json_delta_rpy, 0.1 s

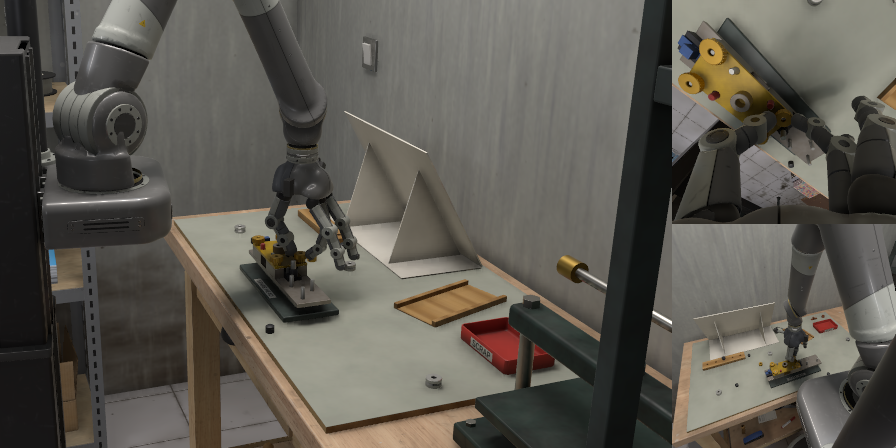R 422 100 107, 0 0 -100, 78 -62 0, 19, tips 0 -23 175, 30 97 176, 0 20 177, -30 96 176. Base. Camera 55 -1498 707, 25 91 -32, 97 -25 3

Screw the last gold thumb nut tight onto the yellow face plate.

{"arm": {"rotation": {"roll": 0.0, "pitch": 0.1, "yaw": -0.2}, "grip": 0.03}}
